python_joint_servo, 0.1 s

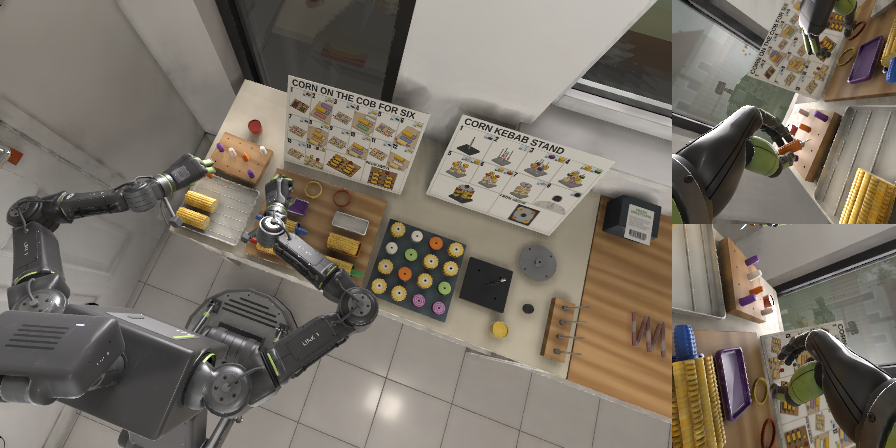R joints 75 41 -89 112 21 -60 38, 559 -110 110, 50 -25 -83, 70 68 22, 37, tips 15 21 125, 24 74 125, 6 73 125, -10 40 66, -21 39 60. L joints 60 51 -67 122 27 -59 34, 525 142 141, 45 9 -89, -74 59 -32, 12, tips 15 -33 124, 24 -61 125, 6 -59 125, -10 -43 56, -22 -42 51. Torso joints 353. Base. Camera 241 -380 1159, 25 9 -96, 33 -94 0
right.servo_j([1.305, 0.721, -1.558, 1.956, 0.363, -1.042, 0.656])
right.gripper.move(0.037)
right.move_thumb(0.015, 0.021, 0.125)
right.move_index(0.024, 0.074, 0.125)
right.move_middle(0.006, 0.073, 0.125)
right.move_ring(-0.010, 0.040, 0.066)
right.move_little(-0.021, 0.039, 0.060)
left.servo_j([1.045, 0.895, -1.176, 2.127, 0.473, -1.031, 0.586])
left.gripper.move(0.012)
left.move_thumb(0.015, -0.033, 0.124)
left.move_index(0.024, -0.061, 0.125)
left.move_middle(0.006, -0.059, 0.125)
left.move_ring(-0.010, -0.043, 0.056)
left.move_little(-0.022, -0.042, 0.051)
torso.move(0.353)
base.move(0.000, 0.000, 0.000)

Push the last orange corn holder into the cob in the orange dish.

right.servo_j([1.331, 0.620, -1.607, 1.886, 0.302, -1.002, 0.587])
right.gripper.move(0.034)
right.move_thumb(0.015, 0.026, 0.124)
right.move_index(0.024, 0.072, 0.125)
right.move_middle(0.006, 0.072, 0.125)
right.move_little(-0.021, 0.039, 0.059)
left.servo_j([1.017, 0.956, -1.128, 2.164, 0.558, -1.051, 0.689])
left.gripper.move(0.000)
left.move_thumb(0.016, -0.043, 0.121)
left.move_index(0.023, -0.054, 0.124)
left.move_middle(0.006, -0.054, 0.123)
